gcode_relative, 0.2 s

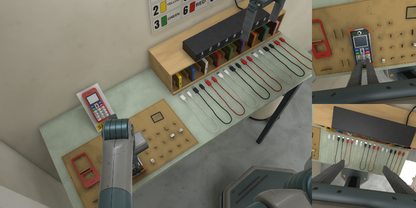R 514 -93 276, 0 0 -100, 0 -100 0, 128. L 471 496 43, 0 0 -100, -9 -100 0, 13. Base. Camera 155 559 904, 46 -27 -85, -60 -80 -7

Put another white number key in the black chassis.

T2 G91 G1 X0.0 Y0.4 Z0.2 A0.0 B0.0 C0.0 S28.4
